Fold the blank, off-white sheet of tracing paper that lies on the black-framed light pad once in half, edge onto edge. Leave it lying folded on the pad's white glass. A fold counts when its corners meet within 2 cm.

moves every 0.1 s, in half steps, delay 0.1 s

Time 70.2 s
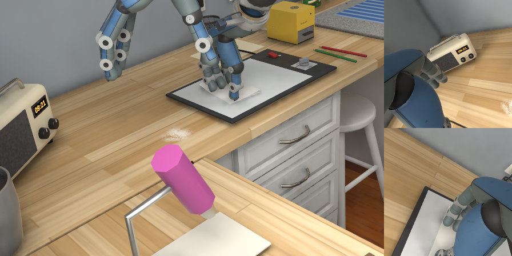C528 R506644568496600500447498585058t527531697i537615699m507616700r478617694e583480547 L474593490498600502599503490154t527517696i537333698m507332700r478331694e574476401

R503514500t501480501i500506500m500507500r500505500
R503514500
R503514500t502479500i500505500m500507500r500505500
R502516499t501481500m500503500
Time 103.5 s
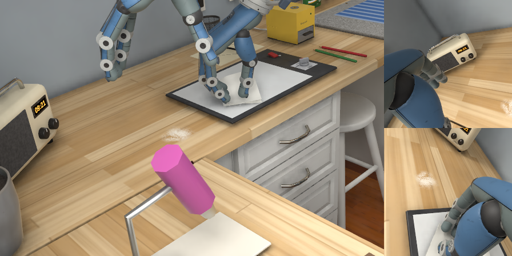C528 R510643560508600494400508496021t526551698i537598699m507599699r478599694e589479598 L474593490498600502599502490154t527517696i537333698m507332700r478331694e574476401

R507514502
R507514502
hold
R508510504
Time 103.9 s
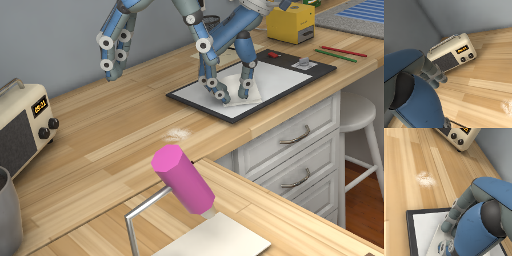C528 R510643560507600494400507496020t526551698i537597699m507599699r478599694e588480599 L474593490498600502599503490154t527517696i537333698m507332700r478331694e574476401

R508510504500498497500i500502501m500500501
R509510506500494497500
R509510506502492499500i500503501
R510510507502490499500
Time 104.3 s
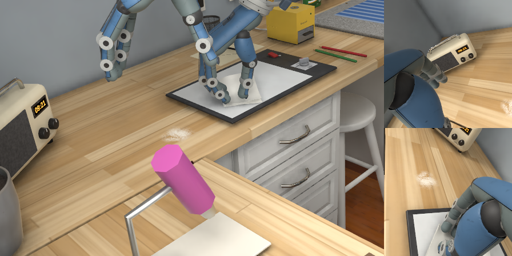C528 R510643560507600494400507494021t526551698i537597699m507598699r478599694e589481601 L474593490498600502599502490154t527517696i537333698m507332700r478331694e574476401

R509510508502490499500
R508510511500488497500
R508510511500488497500
R510512513500486497500i500502501
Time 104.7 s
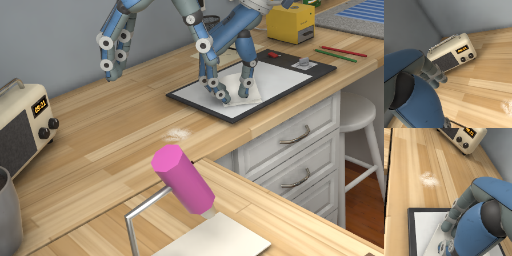C528 R510643560507600495401507487021t526551698i537599700m507598700r478599694e590481603 L474593490498600502599503490154t527517696i537333698m507332700r478331694e574476401

R509510516502486499500
R509510516502484499500i500501501 L504500499
R511512517502484499500
R511512517503482498500
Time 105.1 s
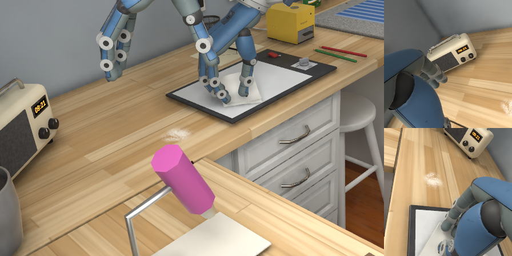C528 R510643562507600495403506478022t526551698i538600701m507598700r478599694e591482607 L474593490498600502599503490154t527517696i537333698m507332700r478331694e574476401

R511510517502482496500i499499500
R509510518503482498500
R509512518502484496500i499497499
R509510518502484499500i499496499
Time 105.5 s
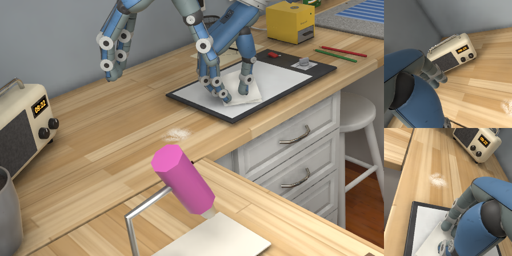C528 R510643563508600496405506469023t526551698i537601701m507598700r478599694e592483610 L474593490498600502599503490154t526517696i537333698m507332700r478331694e574476401

R509510516502484499500
R509510516502484499500i500496499
R510510513503484498500
R510508513503484498500i500497499
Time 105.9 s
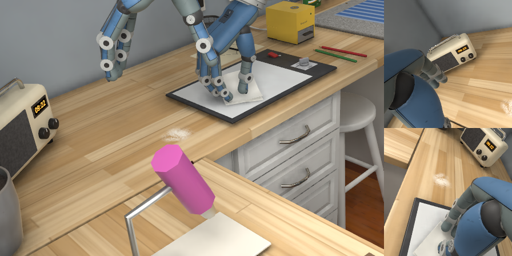C528 R510643565508600497408506461022t526551698i537599700m507598700r478599694e593484613 L474593490498600502599503490154t526517696i537333698m507332700r478331694e574476401

R508508511503486498500i500497499
R508508511502488499500
R507508510502490499500i500497499
R509508508502492499500
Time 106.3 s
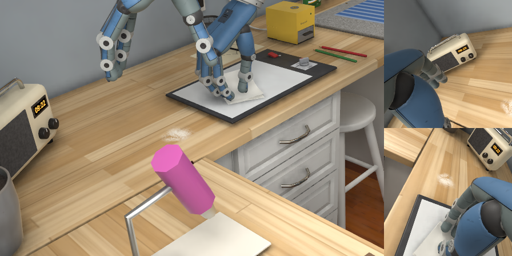C528 R510643566509600498412507453021t526551698i537597699m507598700r478599694e593485615 L474593490498600502599503490154t527517696i537333698m507332700r478331694e574476401

R508508507502494499500i500499499
R508508507500496497500i500501500
hold
Ri500502501
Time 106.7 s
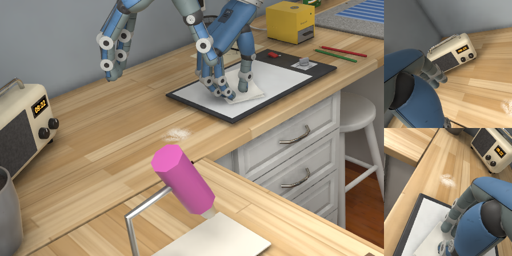C528 R510643566509600498414507450021t526551698i537596699m507599700r478599694e593485615 L474593490498600502599503490154t527517696i537333698m507332700r478331694e574476401

R506508505502500499500m500499500
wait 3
R505504504500504497500
R505500504500506497500i500501501
R505496504500510497500
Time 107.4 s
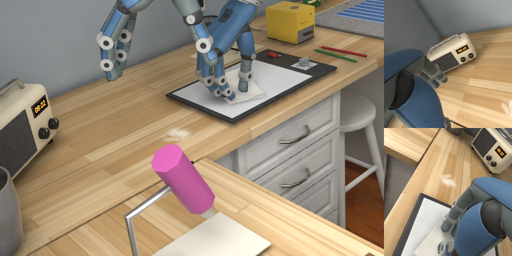C528 R510643566509600498414507450021t526551698i537597699m507599700r478599694e593485615 L474593490498600502599502490154t527517696i537333698m507332700r478331694e574476401

R506490501502516499500i500501500m500499500
R505488496502520499500
R506488491502522499500
R509494488502524499500e460512445
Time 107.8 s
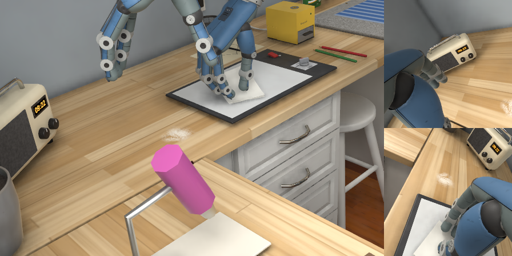C528 R511642567510600498411508456021t526551698i537598700m507598700r478599694e594483613 L474593491498600502599502490154t527517696i537333698m507332700r478331694e574476401

R507500490502524499500 L503500498
R508508491502522499500
R508514494502520499500
R508516497500516500500
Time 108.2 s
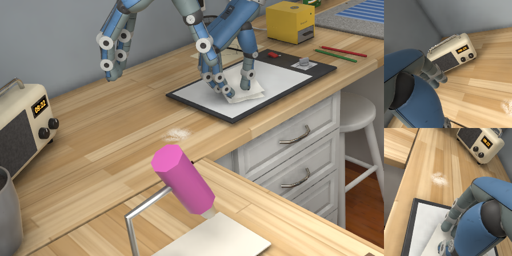C528 R512641564510599497405508469021t526551698i537599700m507598700r478599694e593481611 L474593490498600502599502490154t527517696i537333698m507332700r478331694e574476401

R507514500500512500500
hold
hold
hold
